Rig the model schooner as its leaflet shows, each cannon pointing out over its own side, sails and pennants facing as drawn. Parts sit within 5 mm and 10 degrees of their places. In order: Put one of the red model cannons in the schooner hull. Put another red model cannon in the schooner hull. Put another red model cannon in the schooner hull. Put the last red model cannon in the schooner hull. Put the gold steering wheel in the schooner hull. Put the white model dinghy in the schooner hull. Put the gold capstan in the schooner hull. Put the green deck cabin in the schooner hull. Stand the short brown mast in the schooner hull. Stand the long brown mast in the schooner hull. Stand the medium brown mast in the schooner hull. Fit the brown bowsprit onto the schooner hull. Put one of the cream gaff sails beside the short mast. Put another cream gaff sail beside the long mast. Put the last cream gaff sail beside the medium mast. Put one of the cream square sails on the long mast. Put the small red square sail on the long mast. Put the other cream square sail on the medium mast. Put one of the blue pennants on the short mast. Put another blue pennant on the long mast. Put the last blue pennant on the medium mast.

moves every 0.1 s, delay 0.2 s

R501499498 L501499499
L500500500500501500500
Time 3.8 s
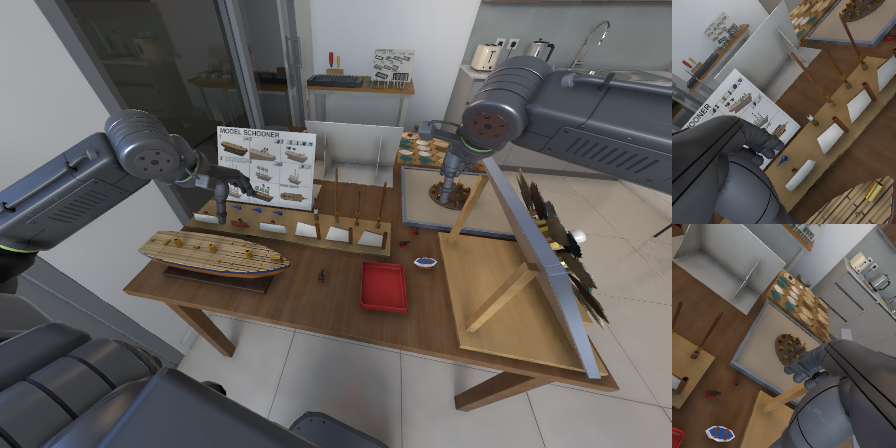C544 R554564345500600500536500593081t513490603i518589604m503589605r489590602l476588586e598527267 L445578344500600500464500407081t513510603i518411604m503410605r489410602l476412586e381561280

L498504505501506499500
R500500499 L495510515503513497500e501514498
R500500499 L491517525506519495500e502523496
L489522532509522493500e503529495
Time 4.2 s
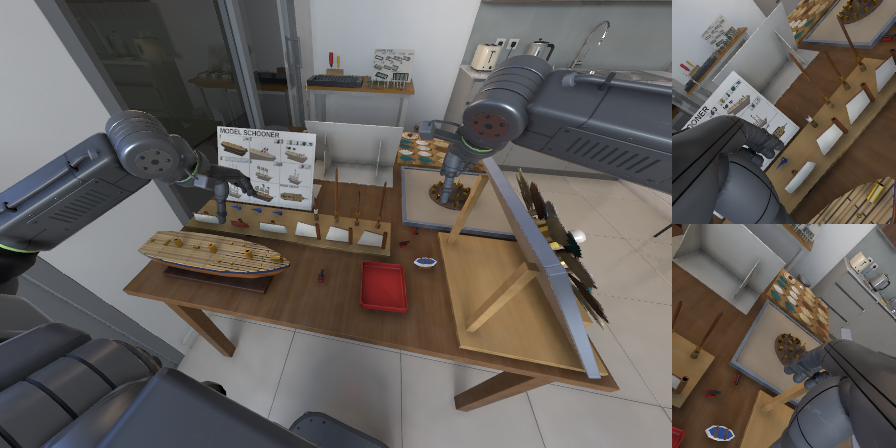C544 R554564345500600500536500593081t513490603i518589604m503589605r489590602l476588586e598527267 L445579346501600500461500408081t513510603i518411604m503410605r489410602l476412586e381562280

L489524532511521493500e505528497
L491521526511516495500e505524498
L495513516508509497500
L499505506505504499500
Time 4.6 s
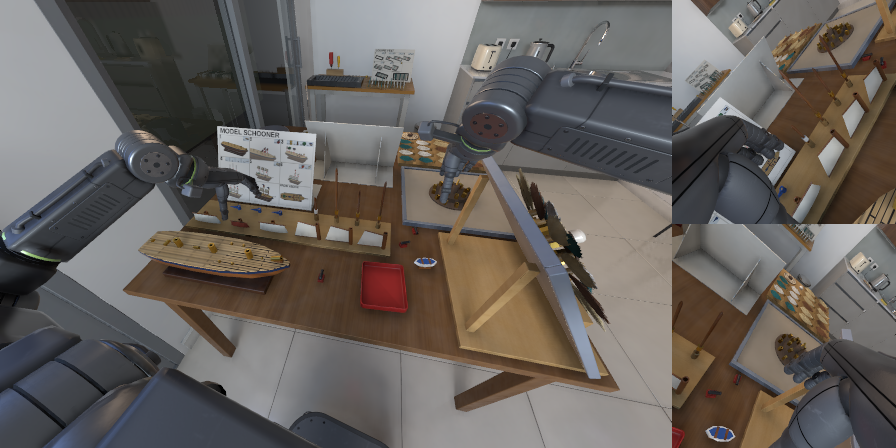C544 R554564345500600500536500593081t513490603i518589604m503589605r489590602l476588586e598527267 L442586356509599508440512421081t513510603i518411604m503410605r489410602l476412586e382570279

L500501501
hold
hold
hold
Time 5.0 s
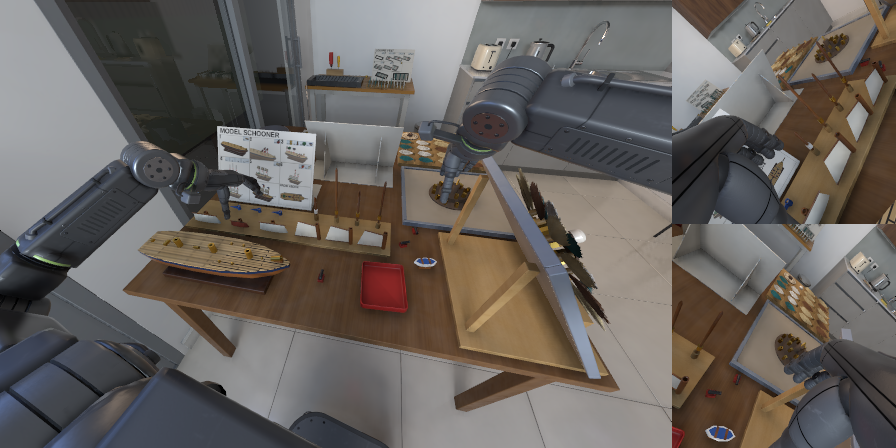C544 R554564345500600500536500593081t513490603i518589604m503589605r489590602l476588586e598527267 L441588360511599513436517425081t513510603i518411604m503410605r489410602l476412586e382574278

hold
hold
L501498497
hold
L501498497
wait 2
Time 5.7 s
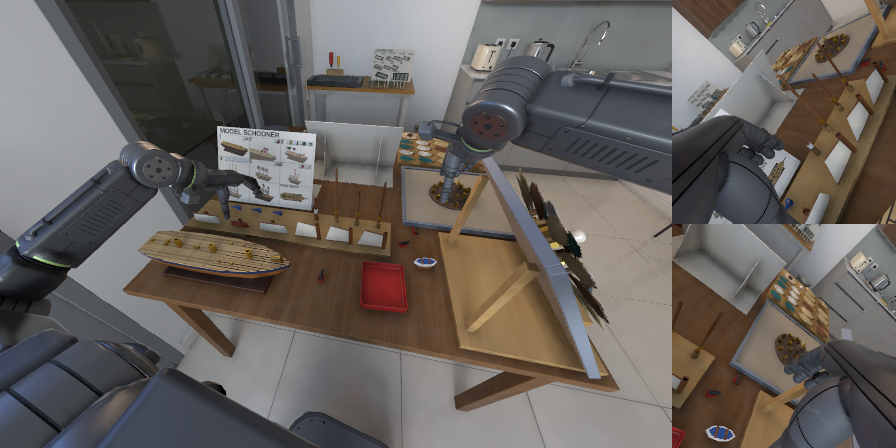C544 R554564345500600500536500593081t513490603i518589604m503589605r489590602l476588586e598527267 L441588360511598513436517425081t513510603i518411604m503410605r489410602l476412586e383574278

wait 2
Li501500500r500509501l500502501
Lm501500500r500536496l502520506
Li502500500m502500500r502553473l505545497
Lr502543457l506551473
Lr502519463l503531461
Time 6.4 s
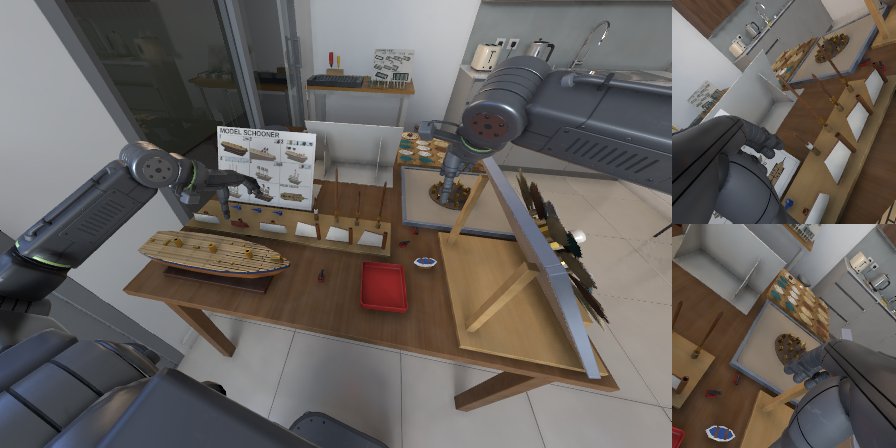C544 R554564345500600500536500593081t513490603i518589604m503589605r489590602l476588586e598527267 L441588359511598513436517425081t513510603i519411604m504410605r489436601l478426591e383574278

Ll501509472
Ll500500487
Lr500499496l501500495
R501497498 L501497498
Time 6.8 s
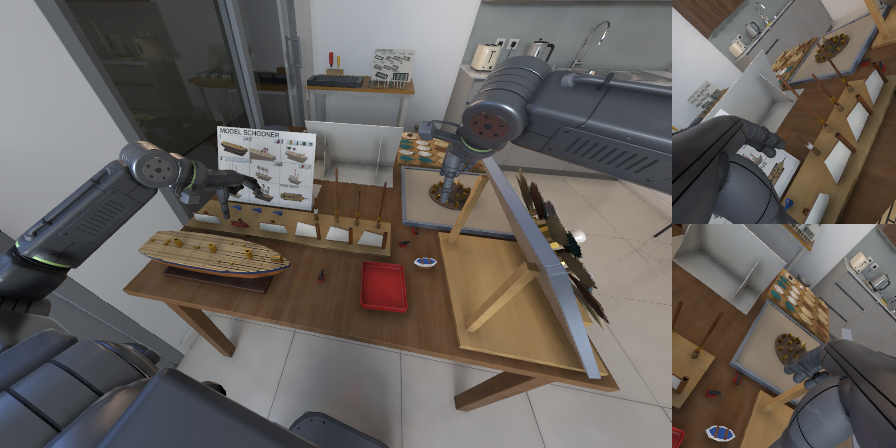C544 R554564345500600500536500593081t513490603i518589604m503589605r489590602l476588586e598527267 L441588359511598513436517425081t513511603i520411604m505410605r491467559l482467554e383574278

R501493498e500494501 L501493498r500500498e500493501
R501486499e500487501 L501486498r500500499e500485501
R500479499e499479501 L500478499e500477500
R500472498e499474501 L500472498e500472501
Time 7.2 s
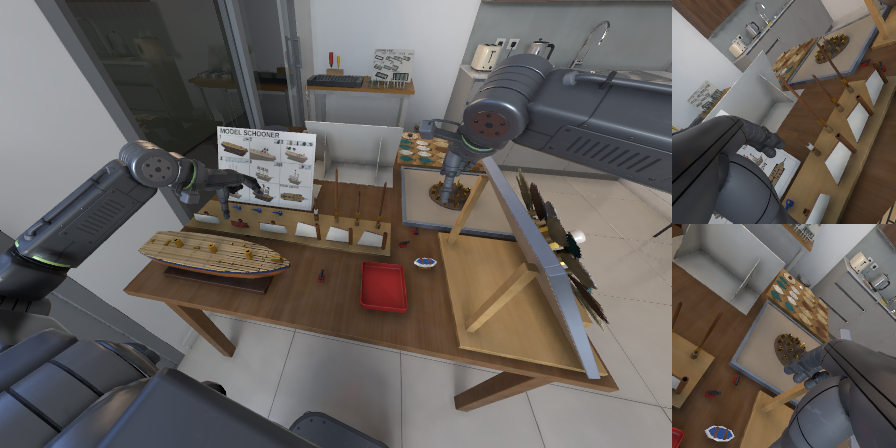C544 R554564345500600500536500593081t513490603i518589604m503589605r489590602l476588586e598528267 L441588359511599513436517425081t513511603i520411604m505410605r491466556l482468550e383575278

R500466498e498471500 L500466498e500468502
R501467498e499472500 L501467498e500470502
R501470499e499473501 L501470499e500471502
R501471499e499473501 L501471499e500471501
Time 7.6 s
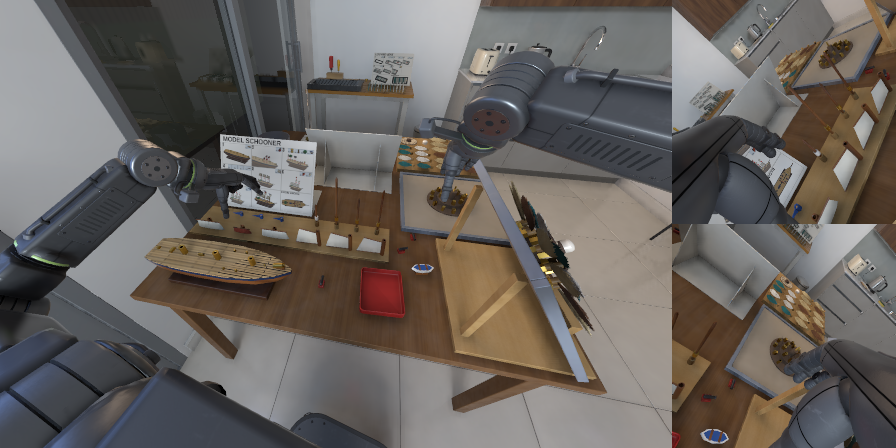C544 R554563345500600500536500593081t513490603i518589604m503589605r489590602l476588586e598528267 L441587359511599513436517425081t513511603i520411604m505410605r491466556l482468550e383575278

R501472499e499473501 L500471499e500471501
R500472498e499473501 L500471498e500471501
R500473498e500474501 L500472498e500472501
R500472498e500473501 L501472498e500471501
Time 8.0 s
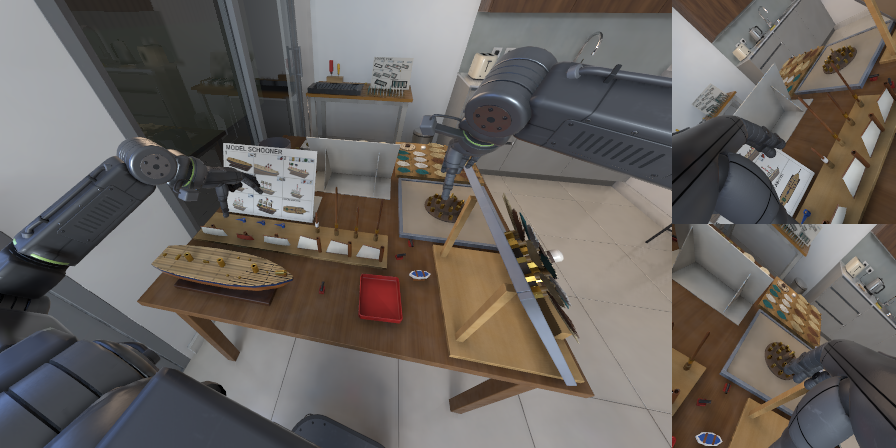C544 R554562345500600500536500593081t513490603i518589604m503589605r489590602l476588586e598528267 L441586359511599513436517425081t513511603i520411604m505410605r491466556l482468550e382575279

R501472498e500473501 L501472499e500471501
R501472498e500472500 L501472499e500470501
R501472498e499473501 L500472498e500471501
R501473499e499474501 L500473498e500472500
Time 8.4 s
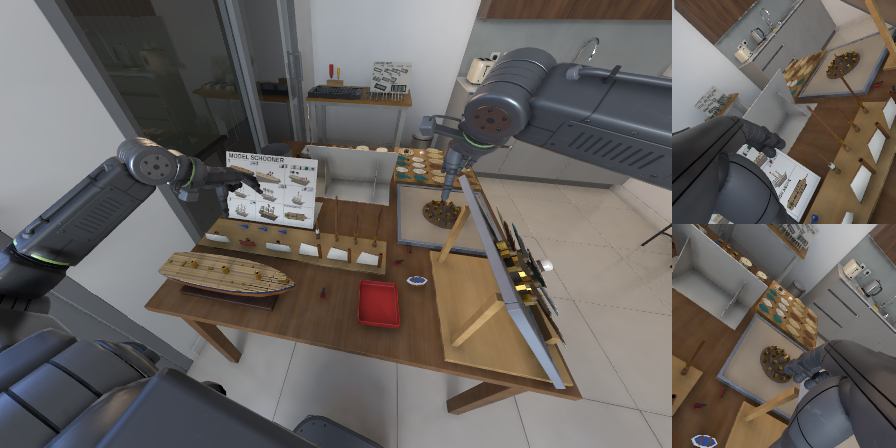C544 R554562345500600500536500593081t513490603i518589604m503589605r489590602l476588586e598528267 L441587359511598513436517425081t513511603i520411604m505410605r491466556l482468550e383575279

R501476499e500475501 L500476498e500474500
R501483498e500479501 L501482498e500478499
R500491498
hold
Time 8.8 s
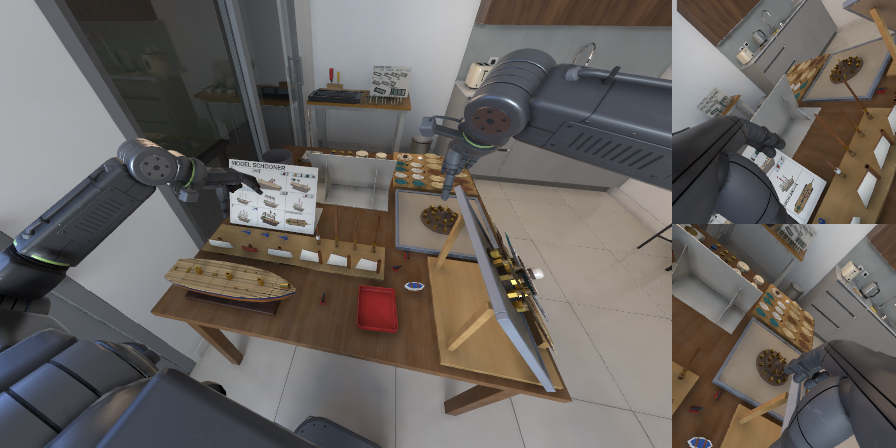C544 R554563345500600500536500593081t513490603i518589604m503589605r489590602l476588586e598528267 L441587359511598513436517425081t513511603i520411604m505410605r491466556l482468550e383575278

R501498499
hold
hold
hold
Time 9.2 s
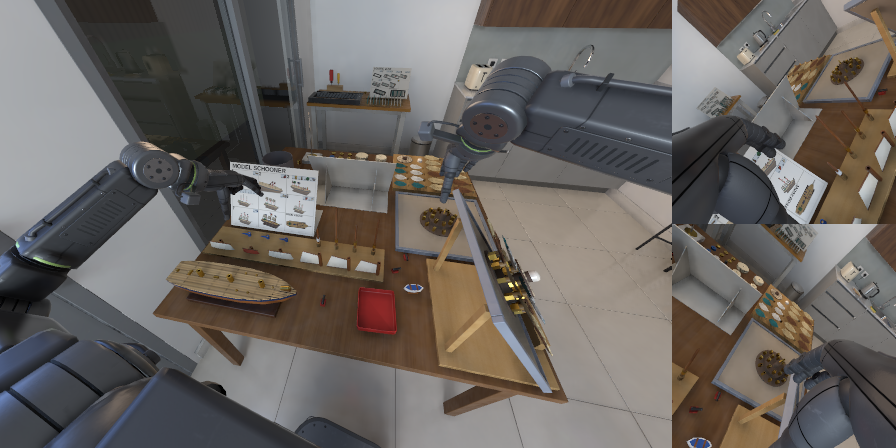C544 R554564345500600500536500593081t513490603i518589604m503589605r489590602l476588586e598527267 L441588359511598513436517425081t513511603i520411604m505410605r491466556l482468550e383574278

hold
B506495497
B517485493
B528475489
L508499503 B536468485
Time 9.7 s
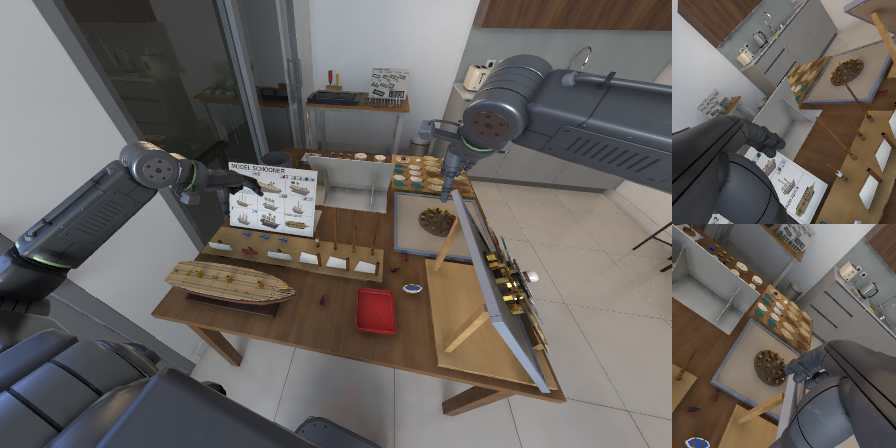C544 R555563345501600500536500593081t513490603i518589604m503589605r489590602l476588586e600527268 L442588359512598513436518425081t513511603i520411604m505410605r491466556l482468550e384574279

B541464482
B542463481
B540465483
B533471486
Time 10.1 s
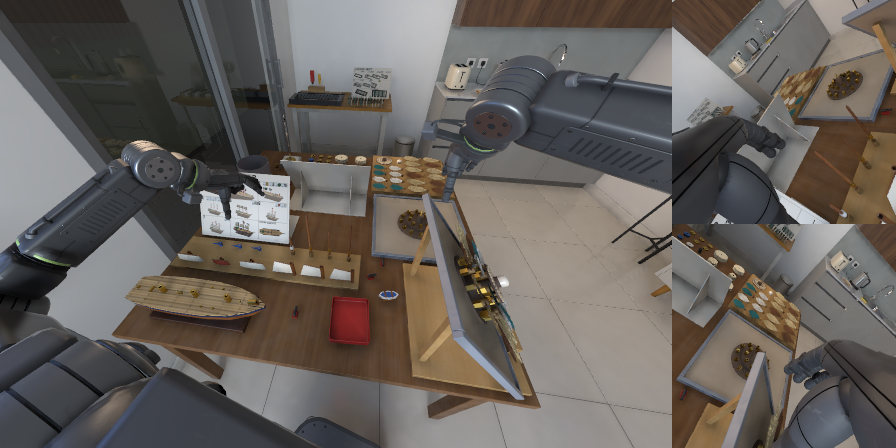C544 R555564345500600500536500593081t513490603i518589604m503589605r489590602l476588586e595527266 L442588359511599513436517425081t513511603i520411604m505410605r491466556l482468550e379573276

B524479490
B513489495
hold
hold
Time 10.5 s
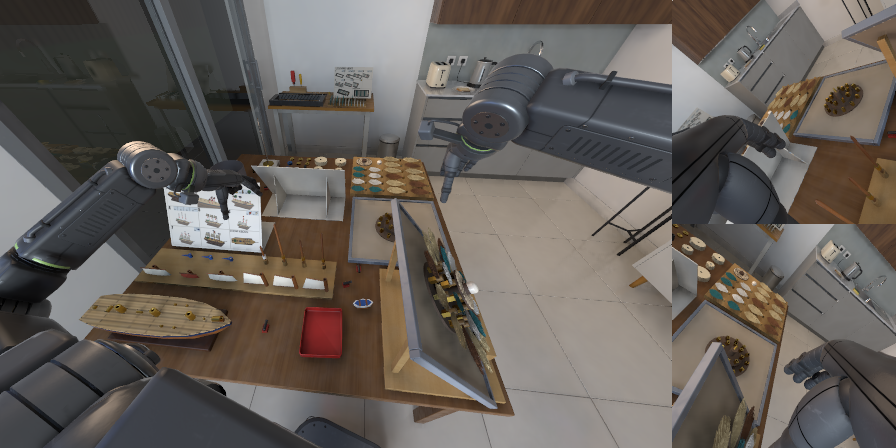C544 R554564344500600500536500593081t513490603i518589604m503589605r489590602l476588586e596527266 L440588359511599513436517425081t513511603i520411604m505410605r491466556l482468550e380575276

hold
hold
hold
hold
